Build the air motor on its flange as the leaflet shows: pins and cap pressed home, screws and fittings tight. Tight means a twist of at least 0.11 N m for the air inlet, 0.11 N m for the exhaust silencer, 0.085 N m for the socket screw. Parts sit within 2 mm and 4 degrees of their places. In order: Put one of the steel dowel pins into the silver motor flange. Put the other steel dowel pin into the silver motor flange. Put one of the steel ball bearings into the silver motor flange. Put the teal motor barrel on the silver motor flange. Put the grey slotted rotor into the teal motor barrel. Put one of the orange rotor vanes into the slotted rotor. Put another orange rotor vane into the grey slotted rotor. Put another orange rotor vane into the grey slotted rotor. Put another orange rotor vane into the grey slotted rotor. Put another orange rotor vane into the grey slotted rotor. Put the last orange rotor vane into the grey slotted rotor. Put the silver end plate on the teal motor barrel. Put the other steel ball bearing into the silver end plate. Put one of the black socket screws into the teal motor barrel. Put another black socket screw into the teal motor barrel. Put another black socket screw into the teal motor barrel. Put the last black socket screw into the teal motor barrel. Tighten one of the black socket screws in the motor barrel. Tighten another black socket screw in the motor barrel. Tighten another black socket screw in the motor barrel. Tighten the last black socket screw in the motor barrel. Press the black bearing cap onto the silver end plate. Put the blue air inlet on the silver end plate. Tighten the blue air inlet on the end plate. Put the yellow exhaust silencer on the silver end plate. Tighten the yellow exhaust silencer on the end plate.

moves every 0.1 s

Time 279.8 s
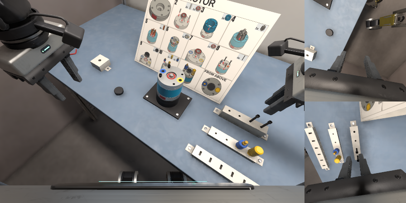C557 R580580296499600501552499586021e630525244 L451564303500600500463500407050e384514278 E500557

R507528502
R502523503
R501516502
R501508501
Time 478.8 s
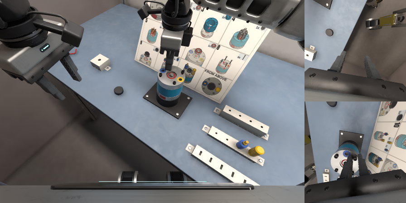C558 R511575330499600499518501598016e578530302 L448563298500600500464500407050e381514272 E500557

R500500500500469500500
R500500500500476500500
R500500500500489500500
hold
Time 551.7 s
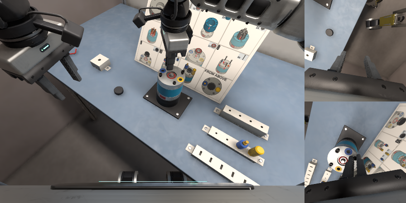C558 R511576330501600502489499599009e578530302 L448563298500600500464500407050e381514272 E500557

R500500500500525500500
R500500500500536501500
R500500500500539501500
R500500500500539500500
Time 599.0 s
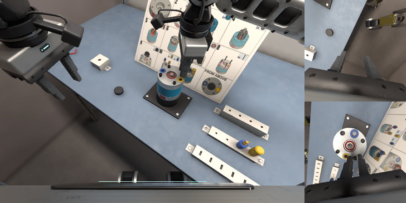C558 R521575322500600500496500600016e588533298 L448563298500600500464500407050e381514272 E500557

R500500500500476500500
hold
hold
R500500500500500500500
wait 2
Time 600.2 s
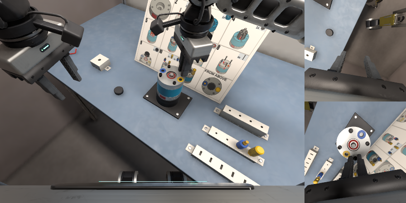C558 R521575323500600500475500597009e588533298 L448563298500600500464500407050e381514272 E500557

hold
R500500500499500500497
hold
R500500500500500500500
hold
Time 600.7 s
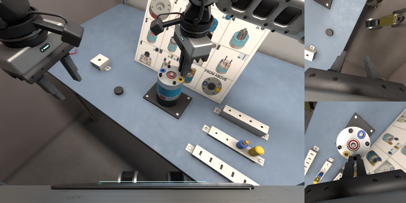C558 R521575323500600500475500597009e588533298 L448563298500600500464500407050e381514272 E500557

hold
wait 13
R500500500500509500500
R500500500500525500500
R500500500500536500500
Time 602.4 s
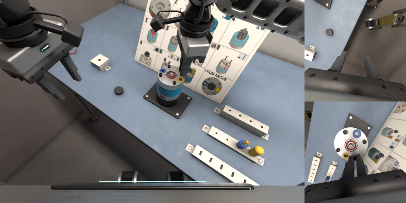C558 R521575323500600500499500600009e588533298 L448563298500600500464500407050e381514272 E500557

R500500500500539500500
R500500500500539500500
R500500500500539500500
R500500500500539500500
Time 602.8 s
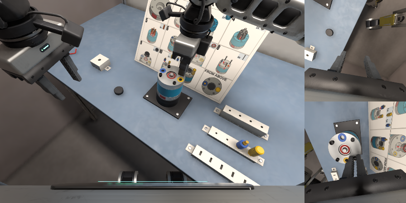C558 R521575323500600499556500583009e588534298 L448563298500600500464500407050e381514272 E500557

R500500500500539500500
R500500500500539500500
R500500500500539500500
R500500500500540500500
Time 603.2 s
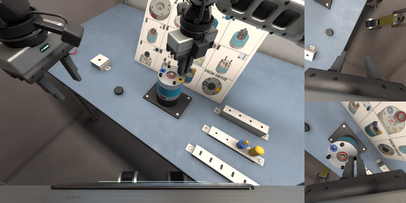C558 R521575323500600500593501538009e588535298 L448563298500600500464500407050e381514272 E500557

R500500500500540500500
R500500500500539500500
R500500500500539500500
R500500500500539500500
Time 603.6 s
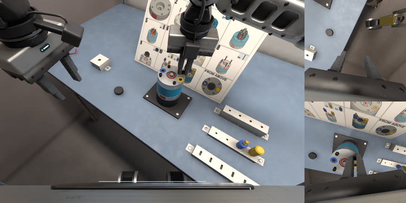C558 R521575323499600500598501479009e588535298 L448563298500600500464500407050e381514272 E500557

R500500500500539500500
R500500500500539500500
R500500500500539500500
R500500500500539500500
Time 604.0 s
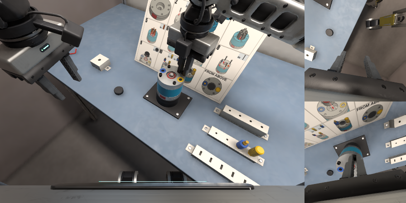C558 R522575323499600500569500428009e587536297 L448563298500600500464500407050e381514272 E500557

R500500500500540500500
R500500500500540500500
R500500500500530500500
R500500500500514500500
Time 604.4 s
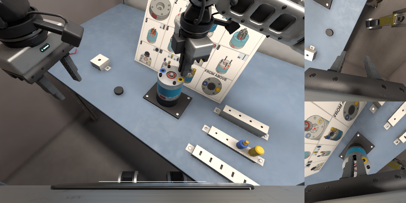C558 R521575323500600500526501403009e587537297 L448563298500600500464500407050e381514272 E500557

hold
hold
R500500500500500500507
hold
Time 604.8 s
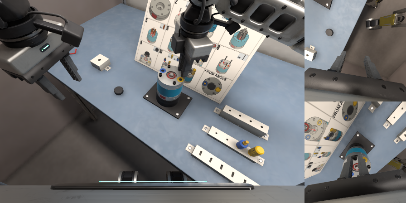C558 R521575323500600500525501403016e587538297 L448563298500600500464500407050e381514272 E500557

hold
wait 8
R500500500500493500500
R500500500500481500500
R500500500500472500500
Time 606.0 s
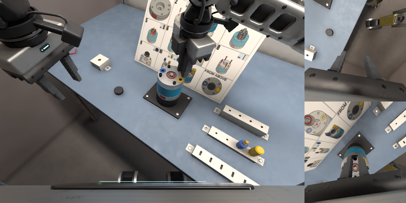C558 R521575323500600500543501410016e587537297 L448563298500600500464500407050e381514272 E500557

R500500500500470500500
R500500500500470500500
R500500500500469500500
R500500500500469500500
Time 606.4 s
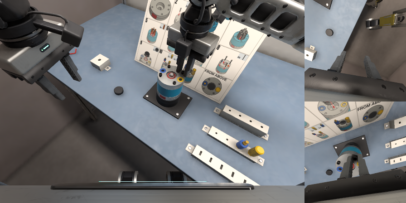C558 R521575322500600500579500439016e587537297 L448563298500600500464500407050e381514272 E500557

R500500501500470500500
R500500501500470500500
R500500500500470500500
R500500499500470500500
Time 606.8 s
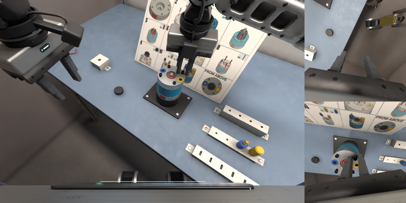C558 R521575323500600500598500480016e587536298 L448563298500600500464500407050e381514272 E500557

R500500499500469500500
R500500500500469500500
R500500500500470500500
R500500500500470500500
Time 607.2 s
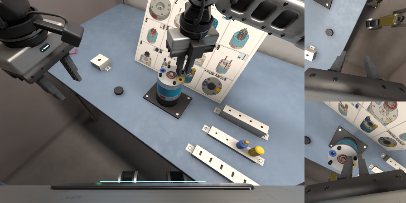C558 R521575323500600500596500527016e587535298 L448563298500600500464500407050e381514272 E500557

R500500500500469500500
R501500500500469500500
R501500500500470500500
R500500500500470500500
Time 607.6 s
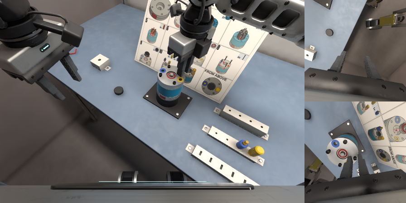C558 R522575322500600500574500567016e588535298 L448563298500600500464500407050e381514272 E500557

R499500501500470500500
R499500501500470500500
R500500500500469500500
R500500499500469500500
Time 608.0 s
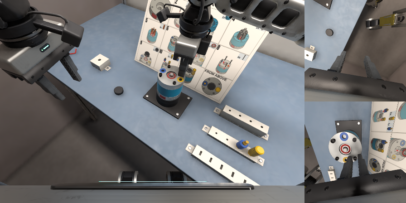C558 R521575323500600500536500593016e587534298 L448563298500600500464500407050e381514272 E500557

R500500500500470500500
R500500500499470500500
R501500500499470500500
R501500500500470500500
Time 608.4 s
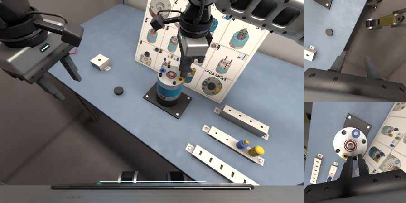C558 R522575323501600499491501600016e588534298 L448563298500600500464500407050e381514272 E500557

R500500500500476500500
R500500500500489500500
hold
R500500500500500500500
R499500500
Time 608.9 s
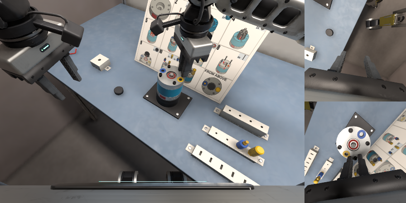C558 R522575322501600499475501597016e588533298 L448563298500600500464500407050e381514272 E500557

hold
hold
hold
R500500500500500500496
hold
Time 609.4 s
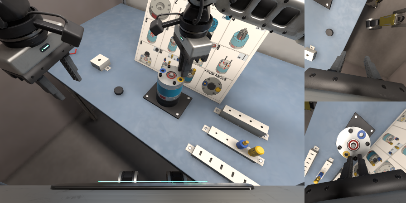C558 R521575322501600499475501597012e587533298 L448563298500600500464500407050e381514272 E500557

R500500500500500500497
hold
R500500500500500500497
hold
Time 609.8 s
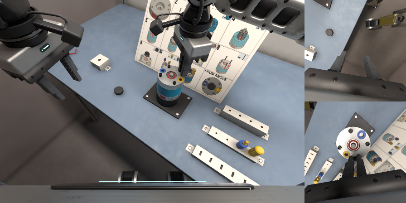C558 R521575323501600499475501597009e587533298 L448563298500600500464500407050e381514272 E500557

hold
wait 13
R500500500500509500500
R500500500500525500500
R500500500500536500500
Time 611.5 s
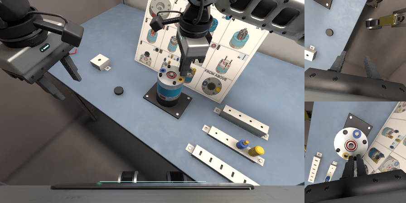C558 R521575323501600499499501600009e587534298 L448563298500600500464500407050e381514272 E500557

R500500500500539500500
R500500500501539500500
R500500500501539500500
R500500500500539500500
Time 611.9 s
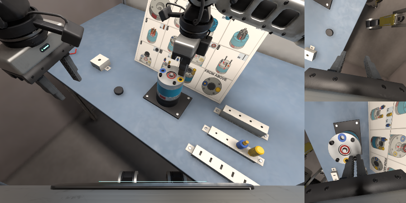C558 R521575323500600500556500583009e587534298 L448563298500600500464500407050e381514272 E500557

R500500500500539500500
R500500500500539500500
R500500500500540500500
R500500500500540500500
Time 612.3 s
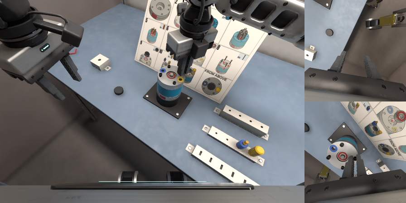C558 R521575323500600499593500537009e587535298 L448563298500600500464500407050e381514272 E500557

R500500500500539500500
R500500500500539500500
R500500500500539500500
R500500500500539500500
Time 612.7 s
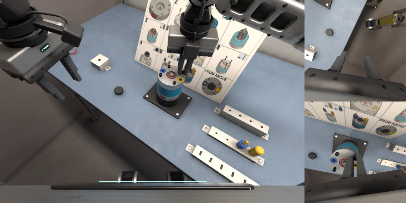C558 R522575323500600500598500479009e587536298 L448563298500600500464500407050e381514272 E500557

R500500500500539500500
R500500500500539500500
R500500500500539500500
R500500500500540500500
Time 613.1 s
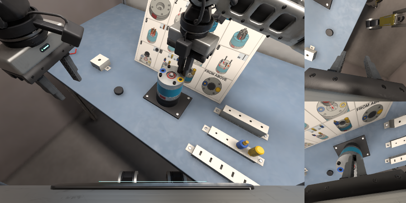C558 R522575323499600500569500427009e587537297 L448563298500600500464500407050e381514272 E500557

R500500500500540500500
R500500500500539500500
R500500500500530500500
R500500500500514500500
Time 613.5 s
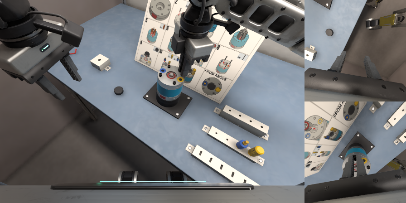C558 R522575323500600500526500403009e587538297 L448563298500600500464500407050e381514272 E500557

hold
R500500500500500500500
hold
R500500500500500500507
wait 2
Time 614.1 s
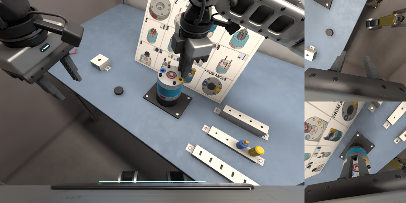C558 R522575323500600500525500403016e587539297 L448563298500600500464500407050e381514272 E500557

hold
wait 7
R500500500500493500500
R500500500500481500500
R500500500500472500500
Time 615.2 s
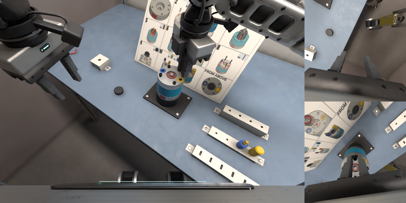C558 R522575323499600500543500410016e587538297 L448563298500600500464500407050e381514272 E500557

R500500500500470500500
R500500500500470500500
R500500500500469500500
R500500500500469500500
